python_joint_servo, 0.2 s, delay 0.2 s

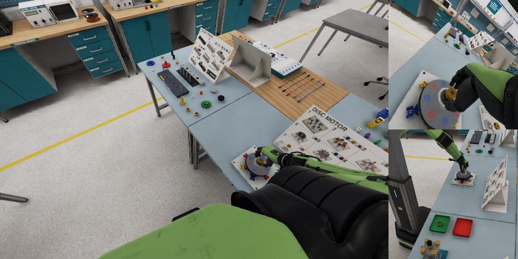R joints -50 63 94 -5 62, 263 -467 106, 5 -2 -100, 100 0 5, 40, tips 15 19 124, 24 74 125, 7 74 125, -10 40 66. Torso joints 897. Base. Head -22 56. Camera 116 -27 840, 52 -21 -83, -38 -93 0
arm.servo_j([-0.872, 1.093, 1.644, -0.087, 1.081])
arm.gripper.move(0.040)
arm.move_thumb(0.015, 0.019, 0.124)
arm.move_index(0.024, 0.074, 0.125)
arm.move_middle(0.007, 0.074, 0.125)
arm.move_ring(-0.010, 0.040, 0.066)
torso.move(0.897)
base.move(0.000, 0.000, 0.000)
head.move(-0.385, 0.978)

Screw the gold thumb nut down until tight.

arm.gripper.move(0.029)
arm.move_thumb(0.015, 0.024, 0.124)
arm.move_index(0.024, 0.069, 0.125)
arm.move_middle(0.007, 0.069, 0.125)
head.move(-0.387, 0.978)
